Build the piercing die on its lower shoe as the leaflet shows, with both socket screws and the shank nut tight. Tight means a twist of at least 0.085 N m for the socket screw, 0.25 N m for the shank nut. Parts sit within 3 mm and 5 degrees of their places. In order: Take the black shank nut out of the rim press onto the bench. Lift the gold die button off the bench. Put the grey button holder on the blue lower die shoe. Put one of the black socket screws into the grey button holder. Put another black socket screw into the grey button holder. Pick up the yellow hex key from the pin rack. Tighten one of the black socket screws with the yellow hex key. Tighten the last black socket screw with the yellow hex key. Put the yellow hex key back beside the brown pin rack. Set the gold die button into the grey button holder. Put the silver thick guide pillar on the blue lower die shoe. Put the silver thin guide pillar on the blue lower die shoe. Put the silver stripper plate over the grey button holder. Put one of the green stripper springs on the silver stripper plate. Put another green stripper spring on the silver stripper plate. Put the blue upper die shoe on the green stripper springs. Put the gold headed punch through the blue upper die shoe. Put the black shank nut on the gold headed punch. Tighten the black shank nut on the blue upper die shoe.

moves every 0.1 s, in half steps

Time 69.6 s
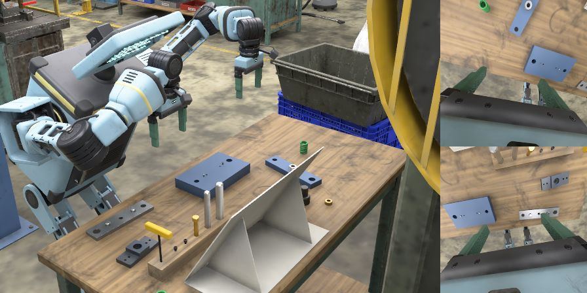C527 R464668594500600500444500417110e416648544 L523668683500600500444500417110e490622751

hold
B500502496
B500506487
B499511474
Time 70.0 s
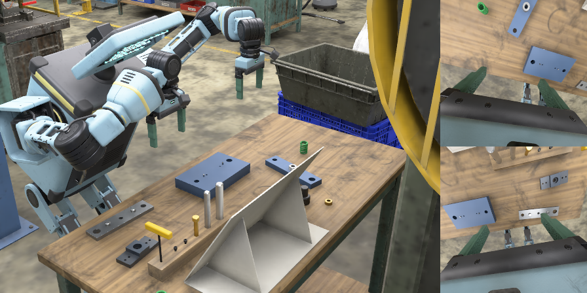C527 R462668593500600500441500419110e414648544 L524668680500600500441500419110e492622751

B499516460
B500521449
B500525441
B500528434
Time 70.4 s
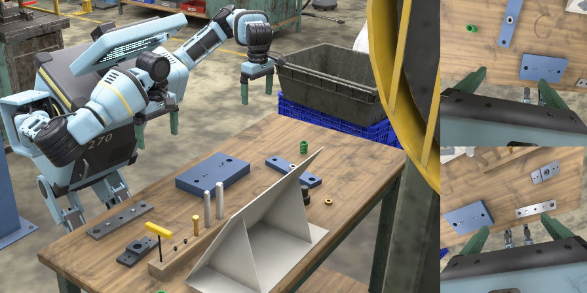C527 R455668589500600500429500430110e401648548 L530668665500600500429500430110e508622741

B500529429
B500530426
B500530428
B500529431
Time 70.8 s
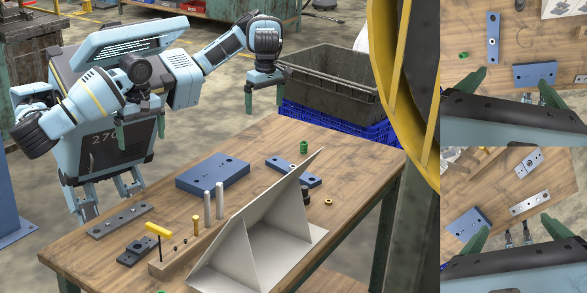C527 R445668586500600500417500445110e382648558 L534668646500600500416500445110e529622722

B500527435
B499523442
B499519452
B500515464
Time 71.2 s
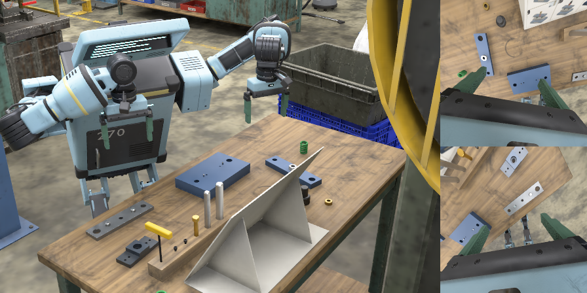C527 R435668585500600500407500462110e369648569 L534668626500600500407500462110e543622704

B500510477
B500504489
hold
hold
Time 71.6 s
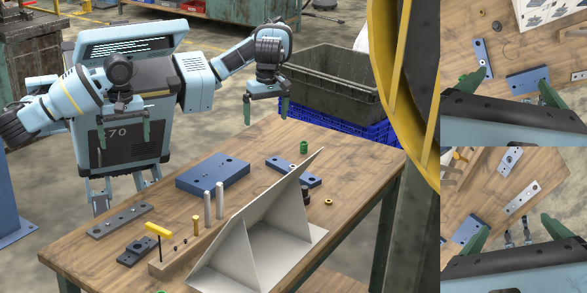C527 R433668585500600500406500465110e366648572 L533668623500600500406500465110e546622699

hold
hold
hold
hold
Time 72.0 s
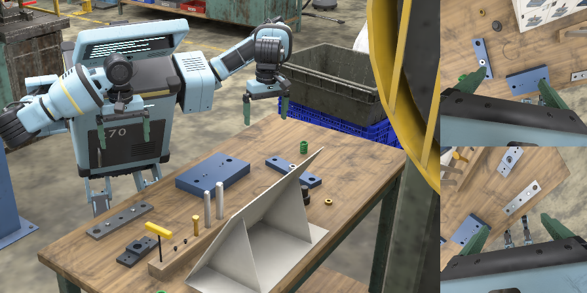C527 R434668585500600500406500465110e366648572 L534668623500600500406500465110e545622699

L504498502500498500500
L511498505498496499500
L520498508497496501500
L526496511497494501500e501504518
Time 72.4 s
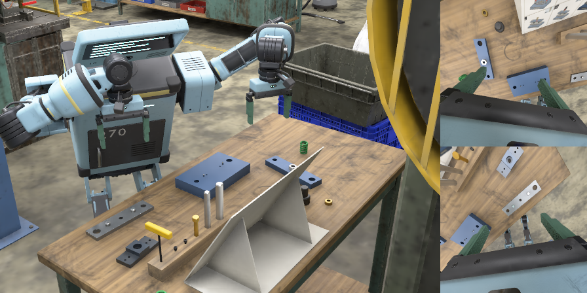C527 R434668585500600500406500465110e366648572 L537668625500600499407499463110e546623701

L531496513496492500500
L537494515496490500500e502506527
L542496519496490500500
L547498523494488500500e502512531
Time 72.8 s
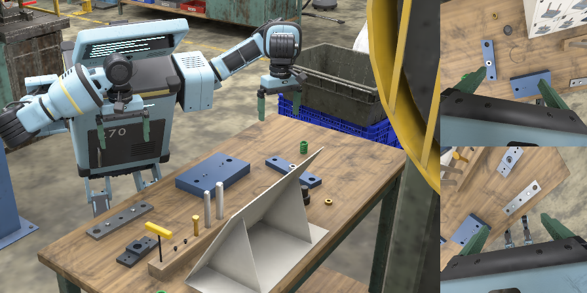C527 R434668585500600500406500465110e366647572 L544667628499600495410497457110e547625706

L552502526493486501500
L553502528492486503500e505520536
L555506533494486504500
L557510534494486504500e505526536
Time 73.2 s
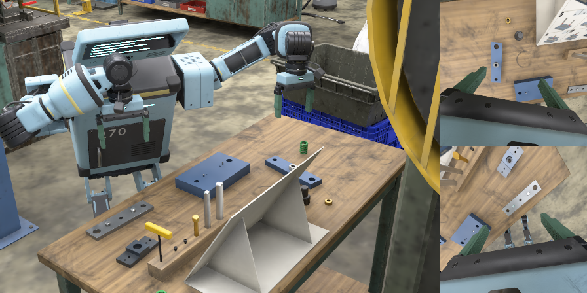C527 R434668585500600500406500465110e366647572 L557668635497599489416492446110e548630714

L557518534494486504500e503530534
L555520535493486506500e506536533
L551526534494488509500e508542529
L550532531494488509500e509544525
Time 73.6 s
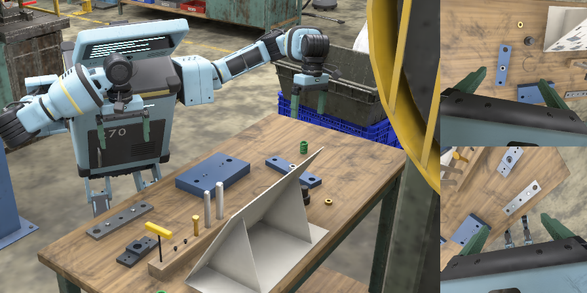C527 R434668585500600500406500465110e366648572 L568672642494599484422485440110e550639721

L547542528495490507500e509548521
L542546524494492509500
L536550517496494509500
L530552510496496509500e510548502
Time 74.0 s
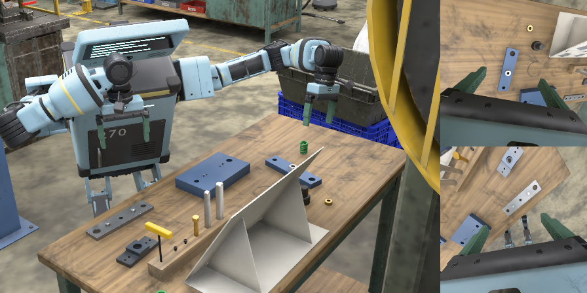C527 R434668585500600500406500465110e366648572 L578683647487597479427476435110e552650725

L524556504498498510500e510552496
L520558493498500510500e512552486
L514558486499502508500
L508554480500506506500
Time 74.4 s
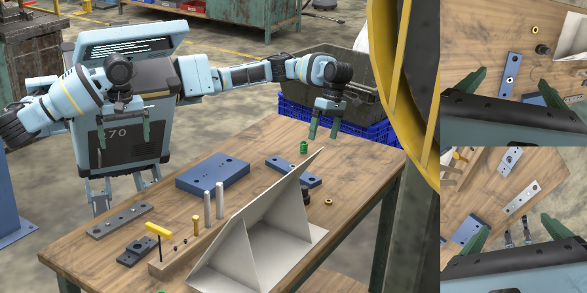C527 R434668585500600500406500465110e366648572 L582696645480595478429470436110e554661723

L505550472500508504500e514550467
L502548464502508505500e512550460
L499542461503510503500e511534457
L496536457504512500500e509516456
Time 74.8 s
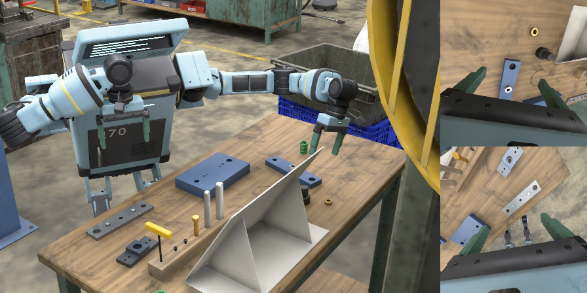C527 R434668585500600500406500465110e366647572 L583705638475595480426468441110e557670714

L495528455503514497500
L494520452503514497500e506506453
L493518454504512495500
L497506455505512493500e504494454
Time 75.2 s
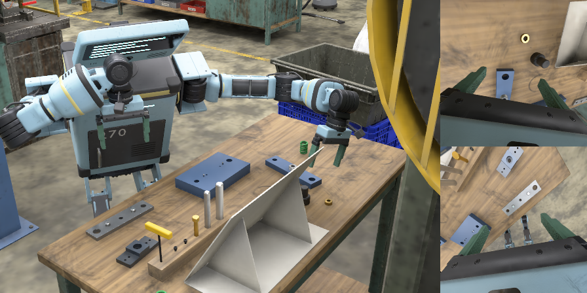C527 R434668585500600500406500465110e366648572 L581710627476596486419473449110e558672703

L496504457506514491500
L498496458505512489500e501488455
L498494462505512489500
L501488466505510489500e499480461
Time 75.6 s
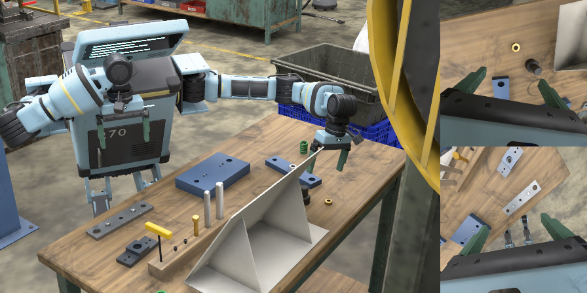C527 R434668585500600500406500465110e366648572 L580709618483598492412481456110e558670693

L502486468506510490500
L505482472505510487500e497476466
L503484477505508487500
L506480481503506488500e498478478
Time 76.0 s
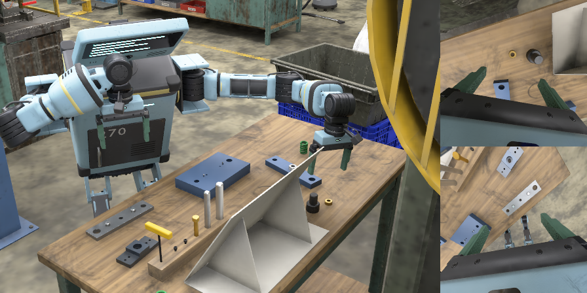C527 R434668585500600500406500465110e366647572 L581706612491600497408491461110e558665685

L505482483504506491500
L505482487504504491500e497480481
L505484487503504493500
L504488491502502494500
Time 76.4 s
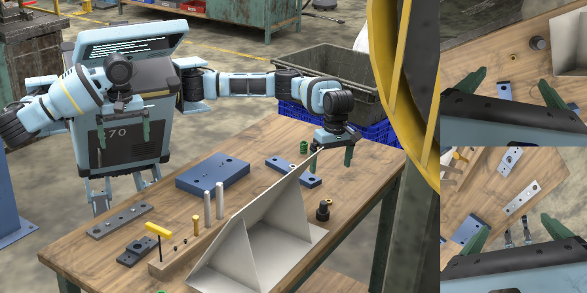C527 R434668585500600500406500465110e366648572 L582702609498600500407498464110e557661681

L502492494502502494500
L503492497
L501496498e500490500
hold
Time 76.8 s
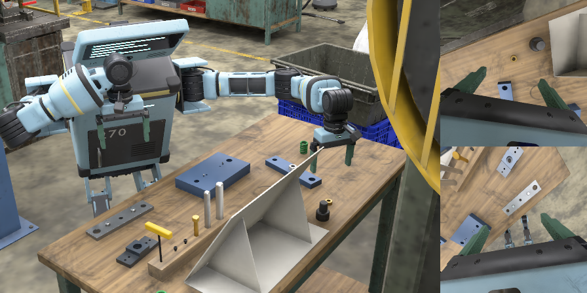C527 R434668585500600500406500465110e366648572 L583701608500600500406500465110e556660680

hold
hold
hold
L500502496496506498496
L497506490492512499487
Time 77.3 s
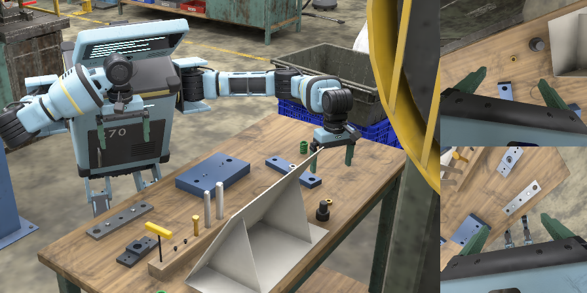C527 R434668585500600500406500465110e366648572 L583701608500600499406500467106e557660680

L495510485487518499500
L494514478485524500491
L493514475483526500500
L492514477483528500491
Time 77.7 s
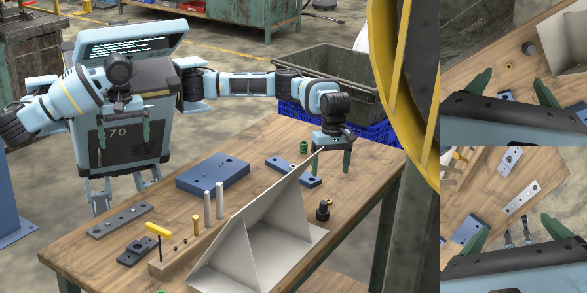C527 R434668585500600500406500465110e366648572 L582703604499600490402498481088e557662682

L492514477482528501500
L492514477480526501492
L492514477481526499500
L492512477483526500491
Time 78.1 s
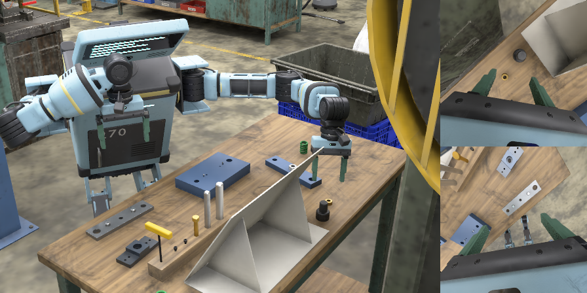C527 R434668585500600500406500465110e366648572 L580707599496597475400497504071e558664685

L492514477483528500500
L491514479481528499491
L493514480481526499500
L491518479482524501500
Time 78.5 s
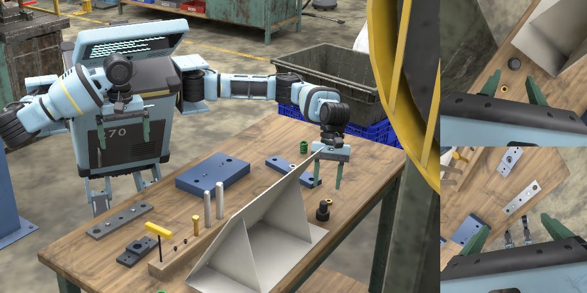C527 R434668585500600500406500465110e366648572 L578710594490593464403499526053e558667686

L491532475488516502500
L490544472496508500500
L491546475e498508480
L492542482
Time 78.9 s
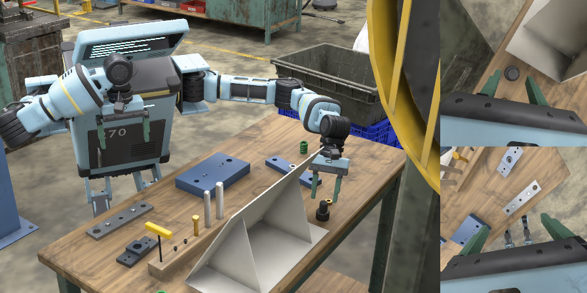C527 R434668585500600500406500465110e366648572 L576718588486591460406500533053e557670683

L496530488
L497520492
L500510496
hold
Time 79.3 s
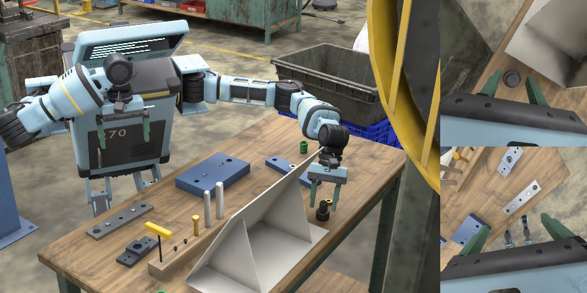C527 R434668585500600500406500465110e366648572 L575723586486591460406500533053e557671681

hold
hold
L500500500500500500460
L500500500500500500460
L500500500500500500460
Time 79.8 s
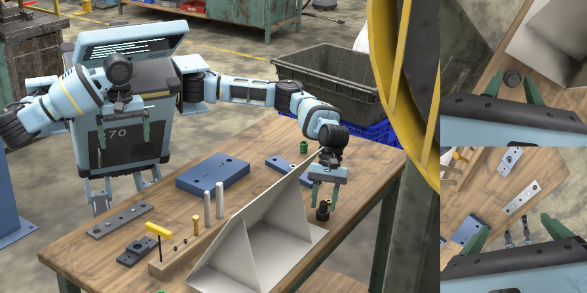C527 R434668585500600500406500465110e366648572 L575723586486591460406500533045e557671681

L500500500500500500463
hold
hold
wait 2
L499486502
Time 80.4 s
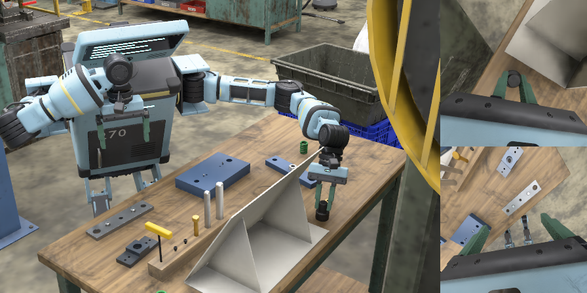C527 R434668585500600500406500465110e366648572 L575723586486591460406500533024e557671681

L497472507
L490458520
L481456536
L470470548
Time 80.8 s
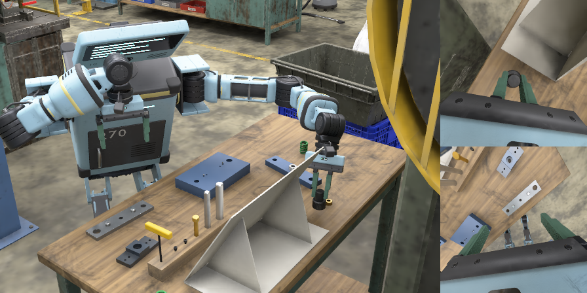C527 R434668585500600500406500465110e366648572 L573716591486591460406500533024e558669687

L459488552
L454496555
L453498556
L456498555
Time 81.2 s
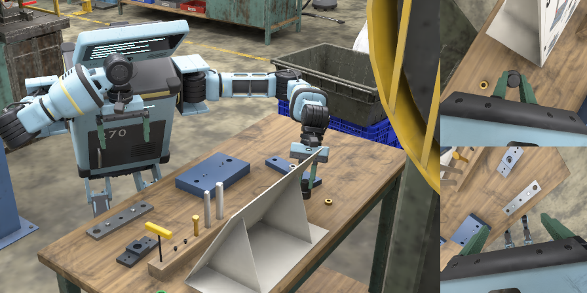C527 R434668585500600500406500465110e366648572 L562715604487591460406501533024e559669701

L456498555
L454498555
L454500555
L455500557
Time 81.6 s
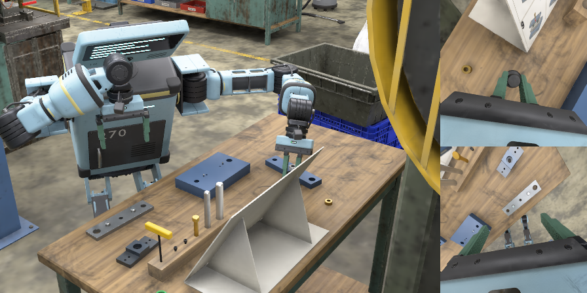C527 R434668585500600500406500465110e366648572 L552715617487591460406501533024e557668714

L457504554
L469518539
L482532523
L492532510
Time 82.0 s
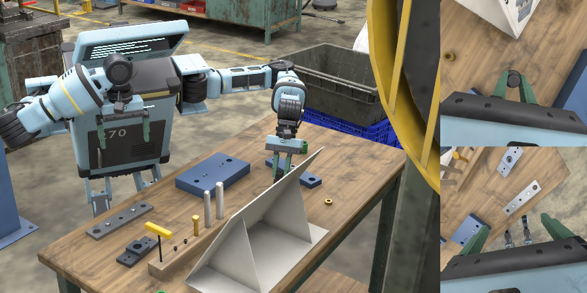C527 R434668585500600500406500465110e366648572 L546720624486591460406500533024e554667723

L497522501
L500514500
L502508501
L499506502
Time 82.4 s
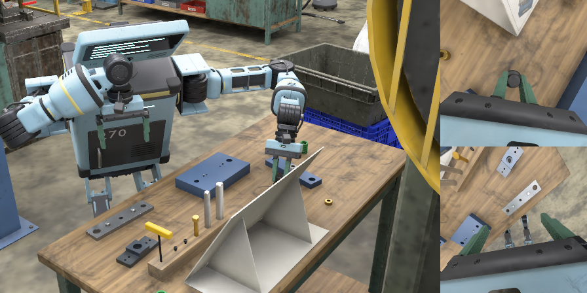C527 R434668585500600500406500465110e366648572 L546723624486591460406500533024e554668723

L499504502
hold
hold
L500500500500500500518
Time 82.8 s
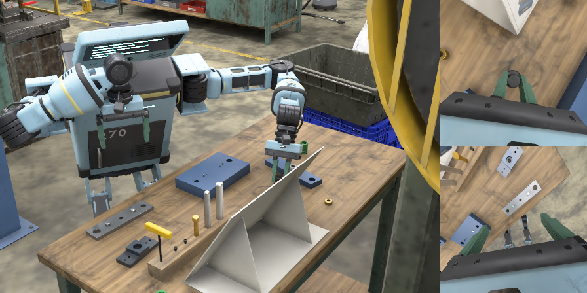C527 R434668585500600500406500465110e366648572 L546723624486591460406500533024e554668723

hold
hold
hold
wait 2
L501486503
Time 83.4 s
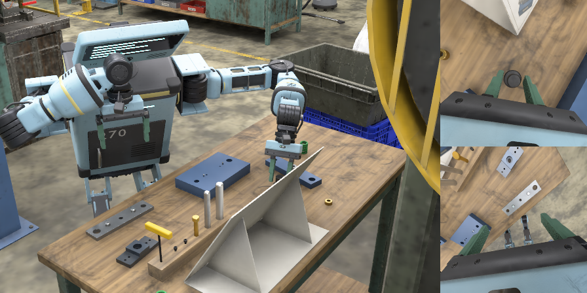C527 R434668585500600500406500465110e366648572 L546723624486591460406500533042e554668723

L503468503
L507446505
L513436501503500499500
L535456488510500496500
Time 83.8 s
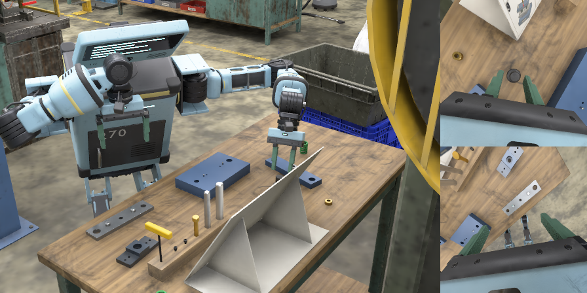C527 R434668585500600500406500465110e366648572 L549711625487591461406501533042e554667724

L558484474520500493500
L568504465525500493500e521498422
L569512463523500492500
L569514463521500491500
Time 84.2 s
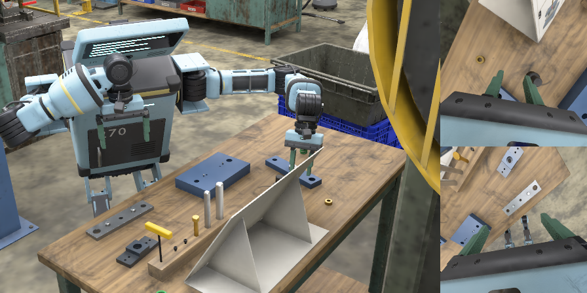C527 R434668585500600500406500465110e366647572 L563712617492597477406500533042e558667708

L568518465523500492500
L571516464523500490500e502496410
L569520463523500490500
L560528468519500490500
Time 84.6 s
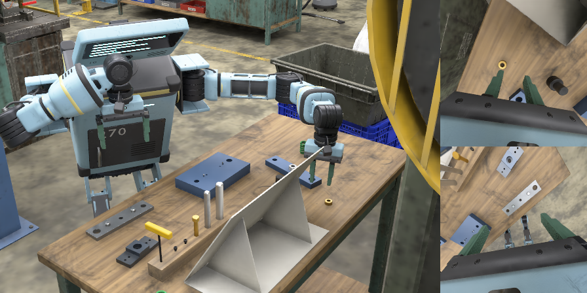C527 R434668585500600500406500465110e366647572 L578716609497600494406499534042e558667689

L549544475516500493500
L529554486510500496500
L513556495
L504544500
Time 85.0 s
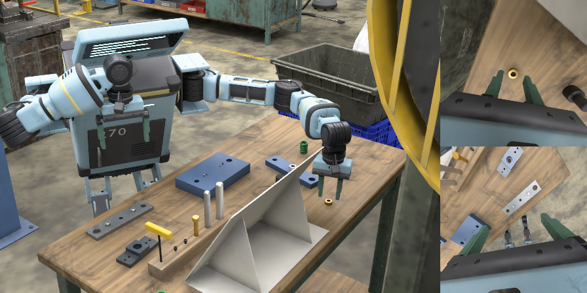C527 R434668585500600500406500465110e366647572 L584727607499600501406499534042e557670679

L502530501
L500520500
L500516500
L500510500
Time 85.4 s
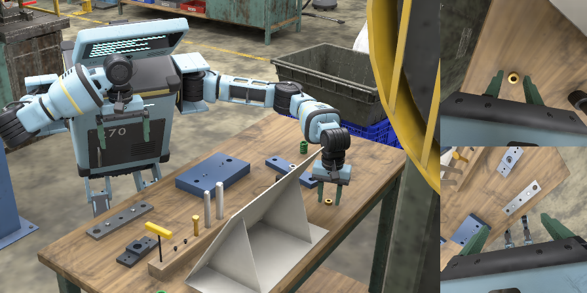C527 R434668585500600500406500465110e366647572 L584731607500600500406500534042e556672679

L500506500
hold
hold
hold
L500500500500500500460
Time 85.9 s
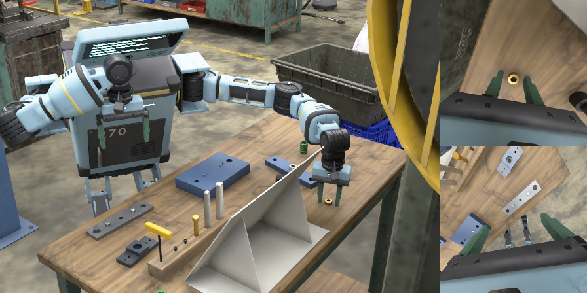C527 R434668585500600500406500465110e366647572 L584731607500600500406500534042e556672679

L500500500500500500460
L500500500500500500462
hold
hold
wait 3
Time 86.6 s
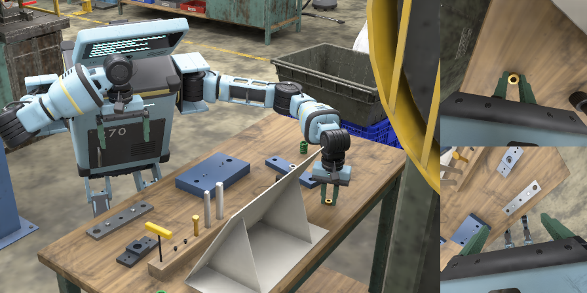C527 R434668585500600500406500465110e366647572 L584731607500600500406500534023e556672679

R501506492500498500500 L500484500
R503514482500494500492e494500500 L500466500
R505524472500490500500e489494500 L497446503e503476508
R508530464500486500487e487492501 L490434509497502501500
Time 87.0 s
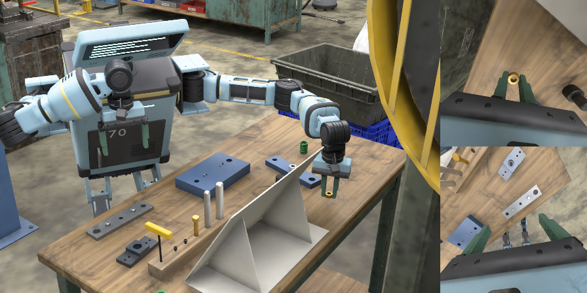C527 R434671581500600500408500461102e364647572 L583725607500600500406500534023e557670679

R510532461500486500500e489496500 L477432519492512503500
R510534459500486500495e493492501 L465444527486522507500
R510536459500486500500e493494501 L458452535484528508500
R510532459498486499495e497494501 L451458541485528509500
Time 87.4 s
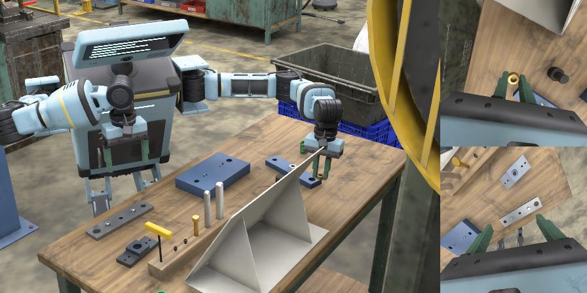C527 R437679573500600501413500451091e363646572 L576712612496600491412500547023e558666691

R510532459498484499500e499492502 L445464540485528511500
R510534459500484500494e504494502 L442474537486530514500
R510534459500486500500 L439486538488530514500
R510532459500486500495 L437492537488530514500
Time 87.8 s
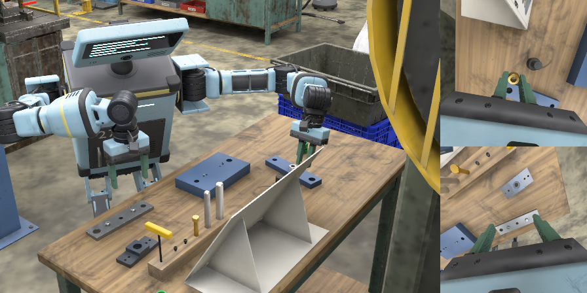C527 R439687562500600501420500440075e363646572 L562705622483597482426499567023e558665705

R510536459500486500500 L435496538488530514500
R510534459498486499494 L432498539489530515500
R510534459498486499500 L432498539489530515500
R510534459500486500496 L435498538488528514500
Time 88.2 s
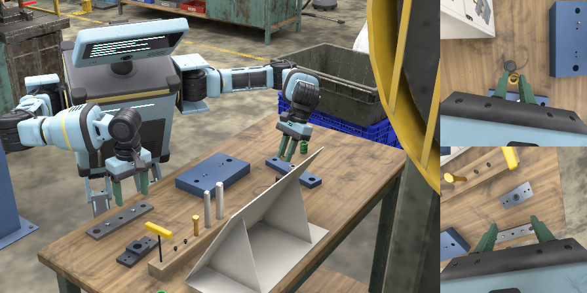C527 R441694553500600500427500431065e367651571 L548705631469593479443499582023e556666717

R508528464500488500500 L441500534489526515500
R506524470498490499500 L449500529493522512500
R505518478498492499500 L464500520494516509500
R503512486500494500500 L478500512496510505500
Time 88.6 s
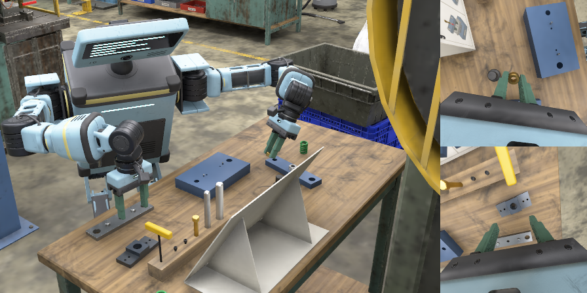C527 R442699548500600500432500427065e369654571 L538705636460589479455500589023e554665724

L488500508498506504500
R501502498500500500503 L497500503499502502500
hold
R500500500500500500497
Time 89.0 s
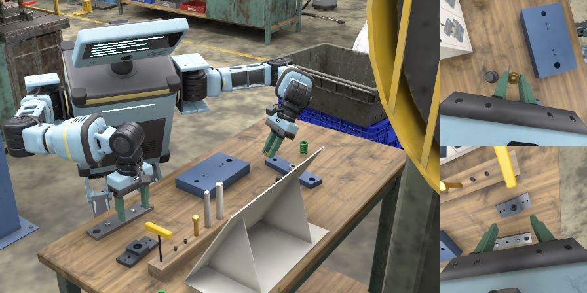C527 R443700547500600500433500426068e370654571 L537705637458588480457500590023e554665725

hold
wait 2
R498500499
R496500498 L499500497 B500500502
R494500498500502500500 L499500493500502500500 B500500503
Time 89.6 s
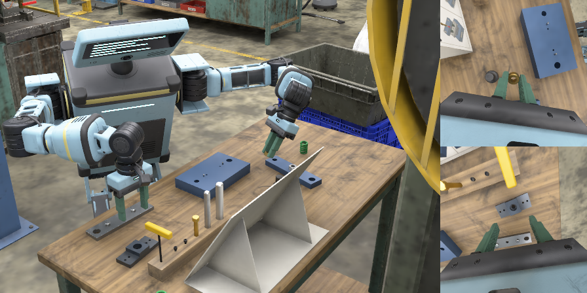C527 R443700547500600500433500426064e370654571 L537705637458588479457500590023e554665725

R491500496 L497500490 B500499504
R487500495500502500500 L496500488500502500500 B499499506
R484500496500504500500 L493500484500502500500 B499500508
R484500498500504500500 L493500484500504500500 B499500509
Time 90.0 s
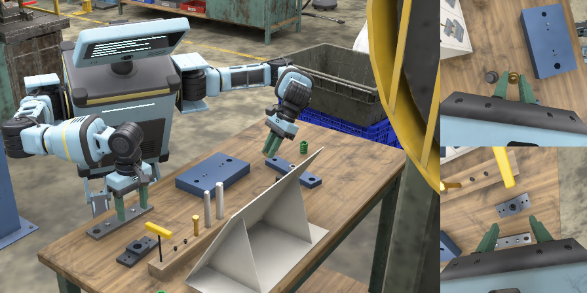C527 R442700546500600500433500426064e369654570 L537705637458588480457500590023e554666724

R483500495500504500500 L495500481500504500500 B499500510
R478500491500504500500 L492500477500504500500 B499500511
R473500491500506500500 L491500475500506500500 B499500512
R473500491500506500500 L491500475500506500500 B499500514
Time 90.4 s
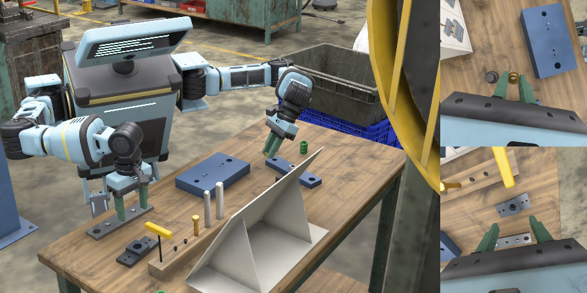C527 R442700546500600500433500426064e369655568 L537705637458588480457500590023e554666724

R471500491500506500500 L490498472500506500500 B499500515
R469500492500506500500 L489498468498506499500 B498500516
R467500491500506500500 L488500465498506499500 B498499517
R463498489500508500500e467492497 L487500464500508500500 B498499519
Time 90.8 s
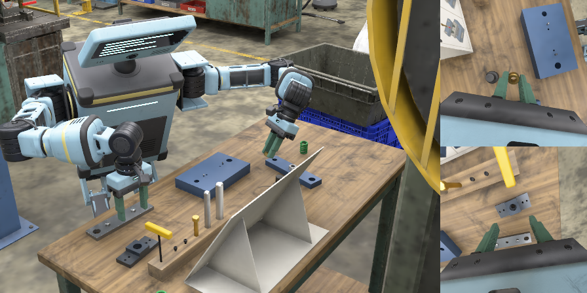C527 R442700547500600500433500426064e368655566 L537705637458588479457500590023e554666724

R461500489500508500500 L485500463500508500500e509498456 B499500519
R461500489500508500500 L485498462500508500500 B499500520
R462498487500508500500 L487500458500508500500 B498500521
R458504487502508501500 L486504460500508500500 B498499522
